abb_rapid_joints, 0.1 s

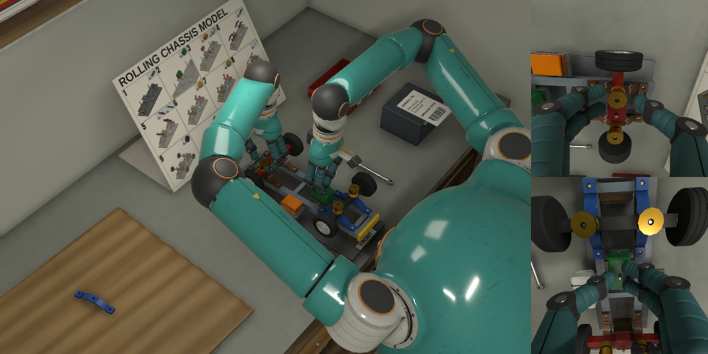R joints 117 53 -71 119 103 -91 -2, 390 -53 110, 0 1 -100, -8 100 1, 6, tips 0 -12 146, 12 10 147, -12 10 146. L joints 129 37 -88 77 -70 86 71, 531 -11 118, 0 0 -100, 100 8 0, 31, tips 0 24 145, 12 -23 146, -12 -23 146. Torso joints 408. Base. Camera -257 808 1315, 46 -49 -74, -73 -68 -1
T_ROB_R: MoveAbsJ [116.7,52.9,-70.5,118.6,103.4,-91.1,-2.5], vmax, fine, tool0;
T_ROB_R: g_MoveTo 5.5;
T_ROB_R: Set_thumb [0.0,-12.2,145.9];
T_ROB_R: Set_index [11.5,10.4,146.6];
T_ROB_R: Set_middle [-11.5,10.4,146.4];
T_ROB_L: MoveAbsJ [128.7,36.6,-88.3,77.3,-70.1,85.6,71.0], vmax, fine, tool0;
T_ROB_L: g_MoveTo 30.6;
T_ROB_L: Set_thumb [0.0,24.5,145.3];
T_ROB_L: Set_index [11.5,-23.2,146.1];
T_ROB_L: Set_middle [-11.5,-23.1,146.3];
Set_torso [407.6];
Set_base [0.0,0.0,0.0];

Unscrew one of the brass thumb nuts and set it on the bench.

T_ROB_R: MoveAbsJ [116.5,52.9,-70.8,118.6,103.0,-91.1,-2.5], vmax, fine, tool0;
T_ROB_R: g_MoveTo 5.1;
T_ROB_R: Set_thumb [0.0,-12.3,145.9];
T_ROB_R: Set_index [11.5,9.5,146.7];
T_ROB_R: Set_middle [-11.5,11.0,146.6];
T_ROB_L: MoveAbsJ [128.1,36.4,-88.5,77.5,-70.6,84.9,71.2], vmax, fine, tool0;
T_ROB_L: Set_thumb [0.0,24.2,145.3];
T_ROB_L: Set_index [11.5,-22.9,146.1];
T_ROB_L: Set_middle [-11.5,-22.8,146.2];
Set_base [-0.1,0.1,0.0];
